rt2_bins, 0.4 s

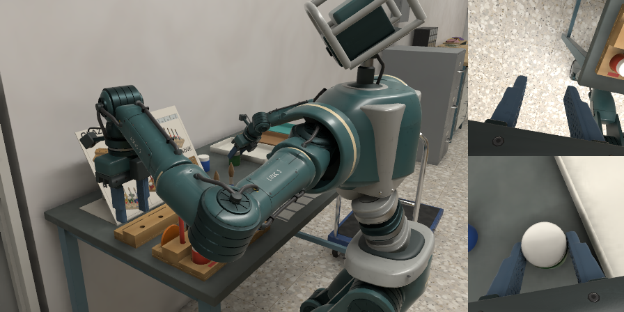R 639 -325 47, 64 -8 -76, -13 -99 0, 47. L 290 481 245, 0 0 -100, 1 -100 0, 44. Base. Camera -287 925 614, 56 -75 -35, -80 -60 -1

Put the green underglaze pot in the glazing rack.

0 121 133 157 128 128 135 158 128 128 128 128 128 128 153 128 128 128
